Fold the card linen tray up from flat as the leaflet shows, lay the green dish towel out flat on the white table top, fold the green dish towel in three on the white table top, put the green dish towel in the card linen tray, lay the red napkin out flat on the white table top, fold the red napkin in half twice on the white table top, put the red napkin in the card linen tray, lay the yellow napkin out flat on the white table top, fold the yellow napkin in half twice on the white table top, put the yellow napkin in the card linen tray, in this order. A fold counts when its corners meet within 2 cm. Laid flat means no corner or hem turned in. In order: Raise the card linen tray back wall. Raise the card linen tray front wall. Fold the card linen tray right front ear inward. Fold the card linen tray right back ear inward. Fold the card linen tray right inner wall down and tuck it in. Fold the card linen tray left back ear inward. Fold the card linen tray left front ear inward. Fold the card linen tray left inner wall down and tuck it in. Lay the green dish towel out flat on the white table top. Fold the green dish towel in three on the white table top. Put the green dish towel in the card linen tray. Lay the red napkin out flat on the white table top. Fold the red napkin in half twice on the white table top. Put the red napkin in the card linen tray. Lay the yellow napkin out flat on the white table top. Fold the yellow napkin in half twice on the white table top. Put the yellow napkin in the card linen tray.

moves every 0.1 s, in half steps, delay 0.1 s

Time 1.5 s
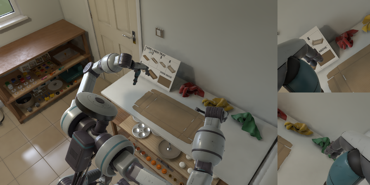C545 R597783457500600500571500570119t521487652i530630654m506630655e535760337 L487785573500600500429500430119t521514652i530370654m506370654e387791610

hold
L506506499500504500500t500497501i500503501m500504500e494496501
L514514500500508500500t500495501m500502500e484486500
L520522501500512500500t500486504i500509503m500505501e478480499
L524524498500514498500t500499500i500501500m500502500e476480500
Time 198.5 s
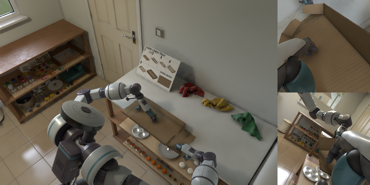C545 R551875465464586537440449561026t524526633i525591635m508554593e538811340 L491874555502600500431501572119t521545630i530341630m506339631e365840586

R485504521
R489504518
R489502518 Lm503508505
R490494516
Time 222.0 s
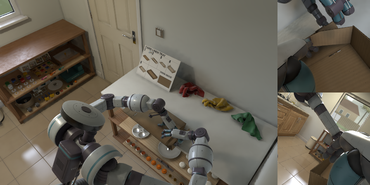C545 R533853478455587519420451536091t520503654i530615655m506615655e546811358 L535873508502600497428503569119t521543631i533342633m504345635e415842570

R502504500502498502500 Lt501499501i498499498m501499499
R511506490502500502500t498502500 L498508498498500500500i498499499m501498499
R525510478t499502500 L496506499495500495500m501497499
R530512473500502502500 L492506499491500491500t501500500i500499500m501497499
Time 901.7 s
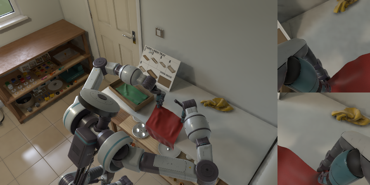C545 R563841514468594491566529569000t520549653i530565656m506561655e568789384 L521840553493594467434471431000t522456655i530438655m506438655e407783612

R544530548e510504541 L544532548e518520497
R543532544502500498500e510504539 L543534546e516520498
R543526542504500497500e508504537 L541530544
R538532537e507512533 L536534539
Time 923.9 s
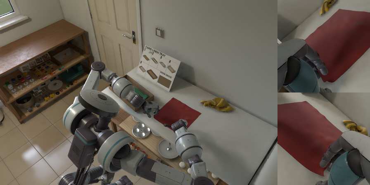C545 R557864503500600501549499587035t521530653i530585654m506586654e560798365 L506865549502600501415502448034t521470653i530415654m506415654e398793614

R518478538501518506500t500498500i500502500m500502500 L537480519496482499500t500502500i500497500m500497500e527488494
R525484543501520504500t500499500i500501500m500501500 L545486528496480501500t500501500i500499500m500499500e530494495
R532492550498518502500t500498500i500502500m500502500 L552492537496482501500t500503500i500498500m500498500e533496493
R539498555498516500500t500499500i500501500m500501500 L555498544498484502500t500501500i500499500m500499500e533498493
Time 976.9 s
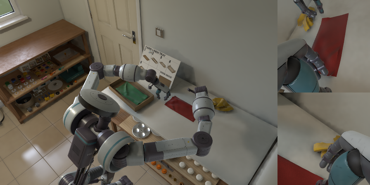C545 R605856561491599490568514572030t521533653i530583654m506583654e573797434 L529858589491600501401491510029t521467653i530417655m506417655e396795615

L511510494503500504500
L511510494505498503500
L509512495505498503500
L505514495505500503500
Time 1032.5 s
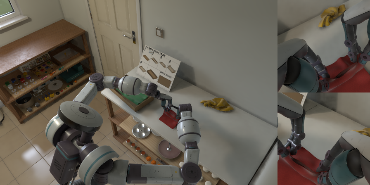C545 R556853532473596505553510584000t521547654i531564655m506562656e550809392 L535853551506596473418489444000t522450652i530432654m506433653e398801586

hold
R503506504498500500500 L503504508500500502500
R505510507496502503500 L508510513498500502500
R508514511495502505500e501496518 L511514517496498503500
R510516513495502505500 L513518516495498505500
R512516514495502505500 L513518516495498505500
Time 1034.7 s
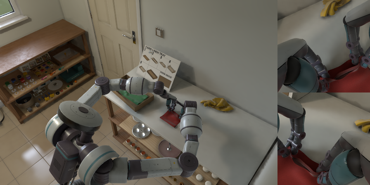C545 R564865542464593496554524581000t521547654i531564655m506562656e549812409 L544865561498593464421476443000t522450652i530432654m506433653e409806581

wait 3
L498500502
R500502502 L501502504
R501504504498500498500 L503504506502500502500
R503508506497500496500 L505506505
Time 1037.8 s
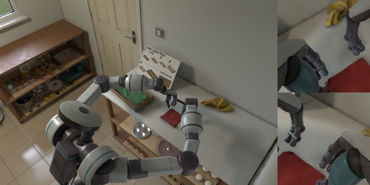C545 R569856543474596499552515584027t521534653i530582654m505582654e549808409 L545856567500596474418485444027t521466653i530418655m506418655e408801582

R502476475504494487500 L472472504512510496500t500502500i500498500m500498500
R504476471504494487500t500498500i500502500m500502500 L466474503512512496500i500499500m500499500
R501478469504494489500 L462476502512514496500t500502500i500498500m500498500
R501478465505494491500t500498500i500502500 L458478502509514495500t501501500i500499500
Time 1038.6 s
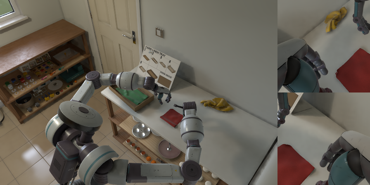C545 R569848531490599504547502589034t521531653i530586654m505586654e550806392 L530847569504599490410499457034t521469653i530415655m506415655e391796588

R493498469501496494500t500499500 L457496498506510497500t500501500i500498500m500499500
R492498473501496496500 L464496501506508497500t500501500i500499500
R495498483502498498500 L476500502
hold
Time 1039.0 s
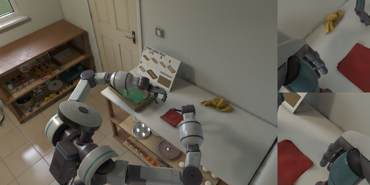C545 R568847525495600506544497590037t522530653i530587654m505586654e549805384 L522846569506600495407504463036t521470653i530413655m506414655e381796591

L500500500
hold
hold
hold
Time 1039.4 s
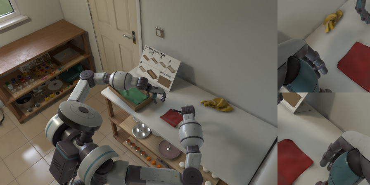C545 R568847524495600506544497590037t522529653i530587654m505586654e549805383 L521846569506600495407504464037t521471653i530413655m506414655e380796591

L500498500
L500498500
hold
hold
R491504509498496498500t500501500i500501500 L493504509502506500500
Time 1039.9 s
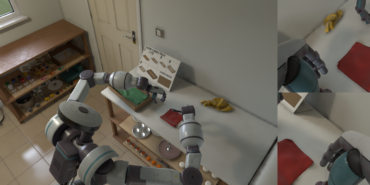C545 R568847524495600506544497590037t522529653i530587654m505586654e549805383 L521845569506600495407504464037t521471653i530413655m506414655e380796591

R481508519495490497500t500505500i500498500m500499500 L484508517504512497500t500499500i500501500
R476508528493488497500t500501500i500500501e505494532 L481512523503514495500
R474508530493488497500t500502500i500496500m500497500 L483514523503516495500m500501500e469506507
R474508530491486495500t500503500i500499500m500498500 L486516524505516495500i500501500
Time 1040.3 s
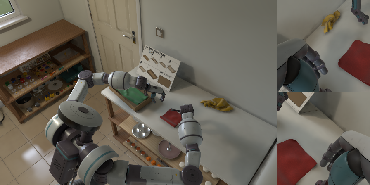C545 R565848527496600503539498592033t522532653i530586655m505586654e550805387 L518847572507600497405506470036t521470653i530414655m506414655e377797592

R474512530491484495500t500501500i500498500 L487514524507518493500
R473514534491482495500t500499500 L487518524505520493500t500499500i500501500m500501500
R470518539489482496500t500503499i500497499m500498499e500496553 L490522526505522493500t500498500i500501500m500501500
R468518541489482496500t500501500i500498500m500499500e499494557 L495522523505522491500t500496499i500503499m500502499
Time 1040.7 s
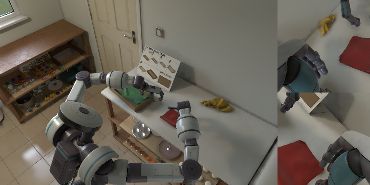C545 R560850533500600497528503596031t522533653i530584655m505584654e550805396 L516850577511599500402511483035t521470653i530415655m506415655e371799593

R468516541491480493500t500504500i500495500m500496500e496496555 L499522518504522489500t500499500i500502500m500502500
R470518539491480493500t500501500i500499500m501500500e496500553 L502520514502522488500t500498500i500502500m500501500
R472518539491482493500t500507499i500496499m500498500 L504520514498522488500t500495499i500503499m500502499
R475520538493484493500t499501500i500498500m500498500 L506520515498520488500t500499500i500501500m500501500
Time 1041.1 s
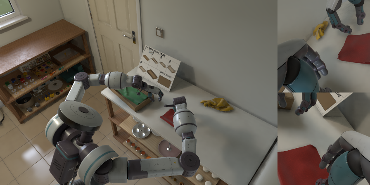C545 R553854541505599490515509598024t522536653i530580655m506581654e550805407 L516854581518598501402518499030t521467653i530417655m506417655e367803593

R479518538493484493500i500499500m500500501 L506518515498518488500
R481518533493486495500t500504499i500497499m500498499 L506516511498516490500t500499500i500500501
R482516529495488495500t500501500i500499500m500498500 L506514511498514490500t500501500i500500501
R482516527495488495500m500499500 L508510511498514490500i500499500
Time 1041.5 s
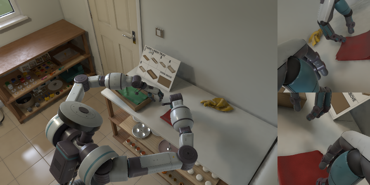C545 R549858549510598485505515599020t521538653i530578654m506580654e549805418 L517858583525597497404526512027t521465653i530418655m506418655e365808592

R485514522495490497500t500503499i500498500m500499500 L505514509499512492500i500500499
R492508513498494498500t500499501i500500501m500498501
R497502505t500502500i500498500m500499500 L502504502
Rt500497501i500501500 Li500500501
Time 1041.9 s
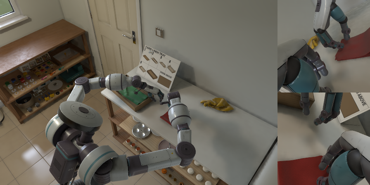C545 R546860553514598483498518598016t522541652i530576654m506578654e547806424 L518860585530595494407531519028t521466653i530418654m506418655e365813592

Rt500499501m500499500
Ri500501500
hold
R500500502
R500500502 L500500500
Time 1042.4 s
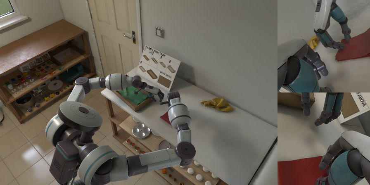C545 R546860553514598483498517598018t521539654i530577654m506577655e547806424 L519860585530595494407531519028t521466653i530418655m506418655e366813592

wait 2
R502506502
R505510503
R505514507e499498508
R505514509
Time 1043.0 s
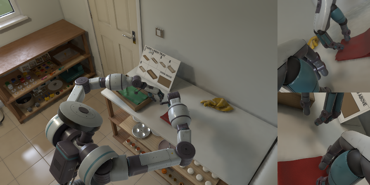C545 R547861554514598483498517598017t521539654i530577654m506577655e547807424 L519860585530595494407531519028t521466653i530418655m506418655e366813592

R504516512
R504518514
R505516517
R505512519
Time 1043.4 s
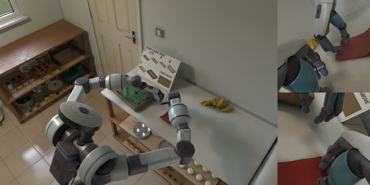C545 R548865556514598483498517598017t521539654i530577654m506577655e547807426 L519860585530595494407531519028t521466653i530418655m506418655e366814592

R503506522
R503504522
R501502522
R501502520
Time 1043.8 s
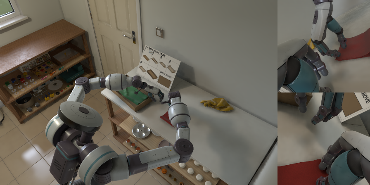C545 R549866560514598483498517598017t521539654i530577654m506577655e545808431 L519860585530595494407531519028t521466653i530418655m506418655e366814592

R503502518
R504502514
R502504510
R499506504
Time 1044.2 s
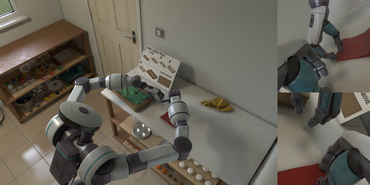C545 R549867564514598483498517598017t521539654i530577654m506577655e544809434 L519860585530595494407531519028t521466653i530418655m506418655e366814592

R500508502
R502508500
hold
Ri500501501
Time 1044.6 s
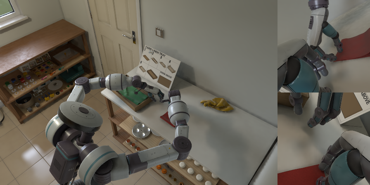C545 R549867565514598484498517599017t521539654i530576654m506577655e544809435 L518860585530595494407531519028t521466653i530418655m506418655e366814592

hold
Ri500502501
hold
Ri500503501
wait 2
R502488500i500503501
R502470498
R500456486e506472487
R498458472500504500500i500500499m500501500 L500500500
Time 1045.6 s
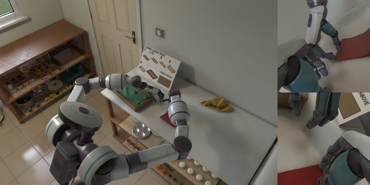C545 R549865565514598483498517599018t521539654i530578655m506577655e544808435 L519860585530595494407531519028t521466653i530418655m506418655e366814592

R499472466504512501500t500497500i500502500m500504500
R499492466507520503500t500500499i500499500m500501500
R499502468507524503500t500497500i500502500m500503500
R497502470509526505500t500499500i500500499m500500499
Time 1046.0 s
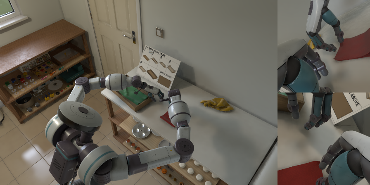C545 R549859559512598485506514599021t521538654i530579655m506579655e546805428 L518860585530595494407531519028t521466653i530418655m506418655e366813592

R497500470509528505500t500495500i500504500m500504500
R497498470509530505500t500499500i500501500m500501500
R496500474509530505500t500496500i500504500m500504500e507500465
R497504478509528505500t500499500i500501500m500501500
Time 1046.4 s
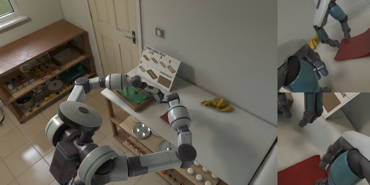C545 R548859553507599489525509596026t521535653i530581655m506581654e548807419 L519860585530595494407531519028t521466653i530418655m506418655e366813592

R499502482509526503500t500496500i500504500m500504500
R500502484509524503500t500499500i500501500m500501500
R498502488509522503500t500496500i500504500m500504500
R498502490507520503500t500499500i500501500m500501500
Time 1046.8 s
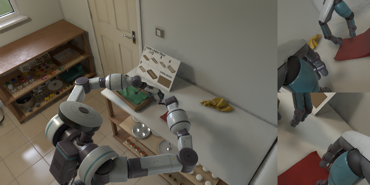C545 R547859549502600495543503590032t521532653i530584655m506584654e549808413 L519860585530595494407531519028t521466653i530418655m506418655e366813592

R499500494505518503500t500496500i500504500m500504500
R500502498504516501500t501493500i500506500m500506500
R500502500t501490500i500509500m500509500
R500502500502504500500t500489500i500511500m500510500
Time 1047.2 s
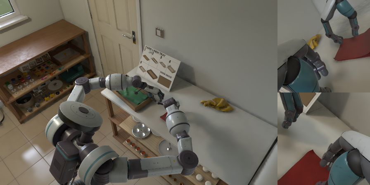C545 R547860548500600500555500584040t521528653i530588655m506589654e549810411 L519860585530595494407531519028t521466653i530418655m506418655e366813592

Rt500492500m500508500
hold
hold
hold
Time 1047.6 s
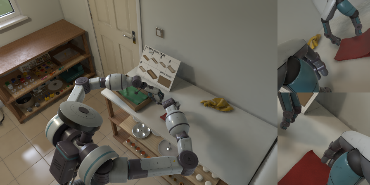C545 R547860548500600501556500583061t521517653i530599655m506599654e549810411 L519860585530595494407531519028t521466653i530418655m506418655e366813592

R495498497498502502500t500501500i500499500m500498500
R489496494494506503500t500503500i500498500
R486494490494508503500i500499500m501500500
R484496490495508505500t500506500i500497500m500499500
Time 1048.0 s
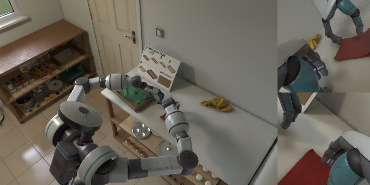C545 R546859547499600498558502581058t521519653i530598655m506598654e549810411 L519860585530595494407531519028t521466653i530418655m506418655e366813592

R484496486493510505500t500501500i500499500m500499500e501488504
R481496485493510505500t500503500i500495500m500495500e501486506
R479496483493512505500t500504500i500495500m500495500
R477500479493512507500i500495500m500495500
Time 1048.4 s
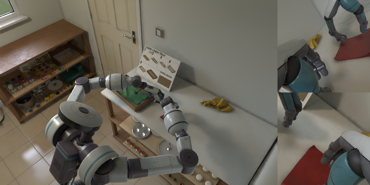C545 R542859544495600494564508577052t522522653i530594655m506595654e549808412 L519860585530595494407531519028t521466653i530418655m506418655e366813592

R476500477493510505500t500504500i500495500m500495500
R476502473493508505500t500500499i500499500m500499500
R473506470t500505499i500496499m500498499
R475514467t499500500i500498500m500499500
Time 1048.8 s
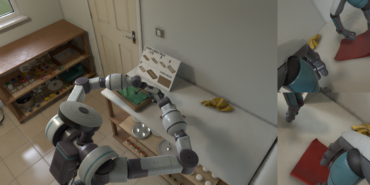C545 R537859538490599491569513572044t522526653i530590655m506591654e549808412 L519860585530595494407531519028t521466653i530418655m506418655e366813592

R480520473t500501500m500499500
R489522483t500506499i500495499m500497500e500502488
R495524493t500500501i500501500m500499500
R495524497t500502500i500499500
